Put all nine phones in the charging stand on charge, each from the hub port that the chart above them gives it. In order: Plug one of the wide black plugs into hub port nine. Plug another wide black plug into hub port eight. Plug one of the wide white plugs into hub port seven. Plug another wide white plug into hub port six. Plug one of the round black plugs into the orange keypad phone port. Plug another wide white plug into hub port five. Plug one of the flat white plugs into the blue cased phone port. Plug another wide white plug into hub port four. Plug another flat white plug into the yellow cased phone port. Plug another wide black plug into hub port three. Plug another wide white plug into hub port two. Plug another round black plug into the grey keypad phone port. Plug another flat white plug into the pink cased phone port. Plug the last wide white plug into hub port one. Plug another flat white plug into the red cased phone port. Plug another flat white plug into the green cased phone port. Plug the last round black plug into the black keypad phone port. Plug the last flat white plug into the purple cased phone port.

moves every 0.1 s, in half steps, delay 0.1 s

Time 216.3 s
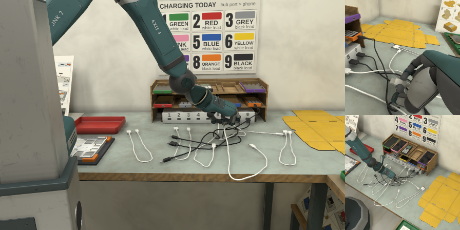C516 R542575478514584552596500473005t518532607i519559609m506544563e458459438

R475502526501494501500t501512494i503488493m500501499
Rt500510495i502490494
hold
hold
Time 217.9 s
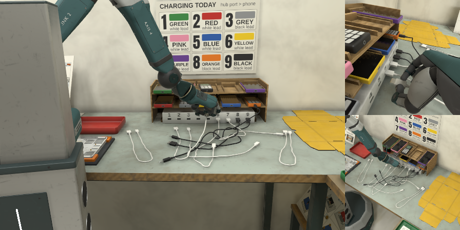C516 R531576507511584553598501479005t518532607i518559609m506546562e453459463

hold
hold
hold
hold
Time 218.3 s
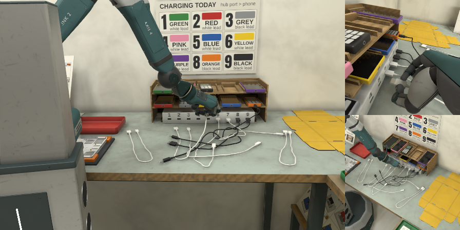C516 R531576507511584553598501479005t518532607i518559609m506546562e453459463

hold
hold
R506520503
R511538505
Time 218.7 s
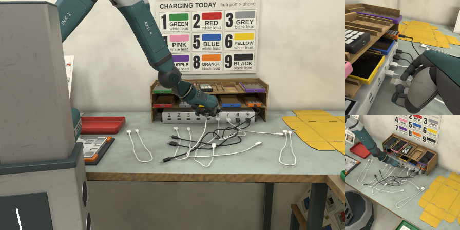C516 R531576507511584553598501479005t518532607i518559609m506546562e453459463

R510542515500498500500
R505532521500496497500
R500518514
hold
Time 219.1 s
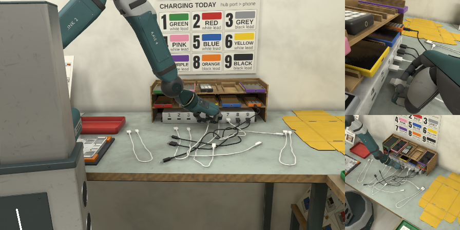C516 R532584510510584553598500481005t518532607i518559609m506546562e459465466

hold
hold
R503498506499498499500
R503498511497494497500
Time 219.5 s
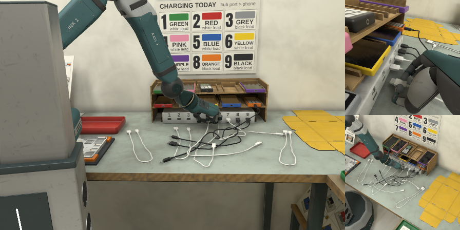C516 R533584510510584553598500481005t518532607i518559609m506546562e459465467

R502498513497494497500
R502498513497496497500
R502500513499496499500
R502500510
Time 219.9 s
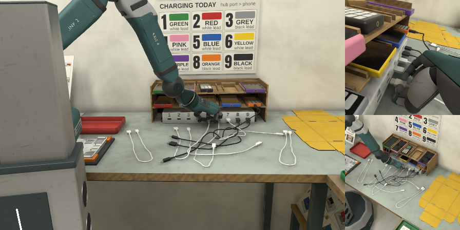C516 R533584513510585552599497485005t518532607i518559609m506546562e459466467

R500498508
R500498511501498499500t500512494i503488493m500499501
R499500513t500514492i503486491
R500502511500498500500t501516491i503484490
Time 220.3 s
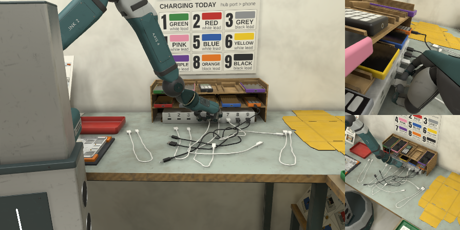C516 R533584515510585552599497486005t518533607i520559609m506545562e459466468

Rt502517490i501483488
Rt503519489i503481487
Rt504520488i504480486
hold
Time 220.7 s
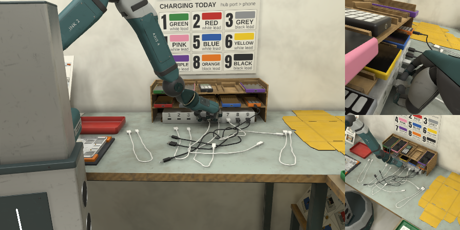C516 R533584515510585552599497487004t516533607i519559609m506545563e459466469

R500502503
R500502506
R500502508500498500500
R500502511
R500502511
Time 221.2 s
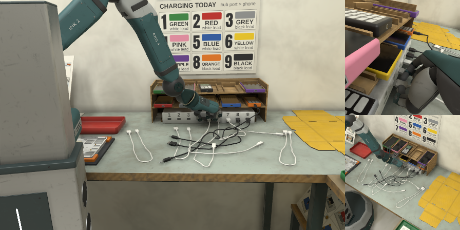C516 R533584516510585552599497487004t515533607i518559609m506545563e459466469

R502502513
R502502513499498501500
hold
hold
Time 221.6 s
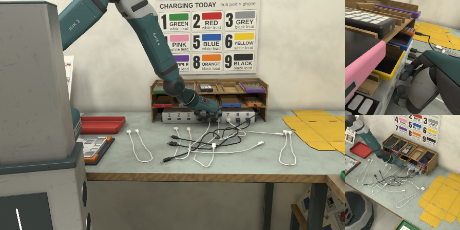C516 R533583517509585552599497488004t515533607i518559609m506545563e459466469

R502504504500500500500
R500504500
hold
Rt506520488
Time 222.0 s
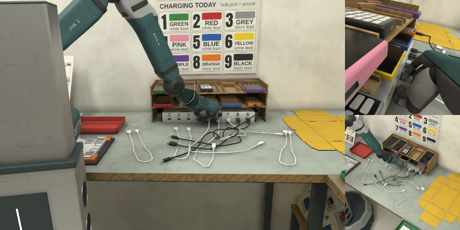C516 R533583517509585552599496488004t515533607i518559609m506545563e459466469

hold
hold
R501500501500500500500
hold
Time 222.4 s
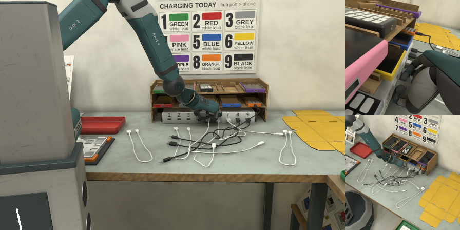C516 R533584517509585552599496488004t516533607i519559609m506545563e459466469

hold
hold
Rt503513493i502487492
Rt500502499i500498499
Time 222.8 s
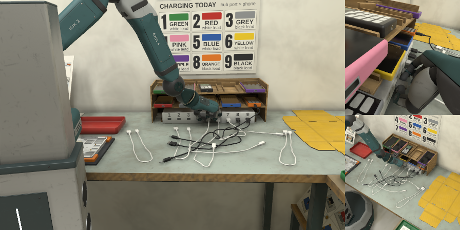C516 R533583517509585552599496489004t516533607i518559609m506545563e459466469

Rt500498500i500502500
Rt500496501i500504500
Rt500494501i500507500m500500502
Rt501495501i499507500m500499506
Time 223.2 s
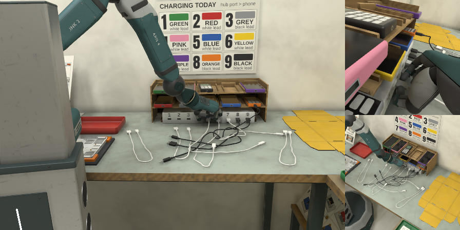C516 R533583517509585552599496488007t515531607i518560608m506545563e459466469

Rt501498499i499505499m500498507
Rt501501498m500499507
R499498499t501502499m500500506
R498488496
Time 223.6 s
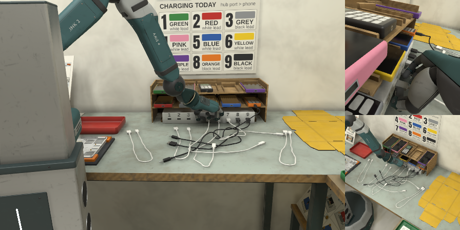C516 R534583517509585552599496488013t516527607i517567607m506543571e459466469

R500478492501502501500t501501500i500499500
R500472489500504503500i500498500m500500501
R505474480499504504500
R517484461497508503500
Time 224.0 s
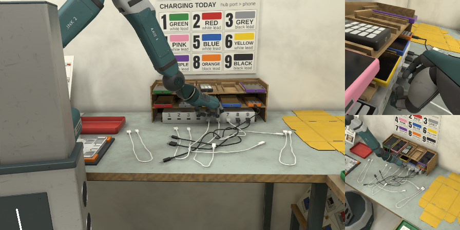C516 R533579516509585552599497487012t517528607i517566607m506543574e457464467

R529496440496510502500
R537500425496512502500
R540500420496514502500
R541500418493512502500
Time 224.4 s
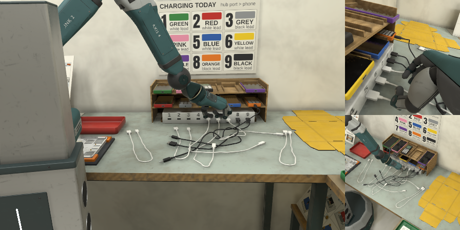C516 R540578502512586549598499478011t517528606i517566607m506543574e458462462

R543502417493512502500
R543500417494512503500
R541500415494512503500
R540500417494512503500
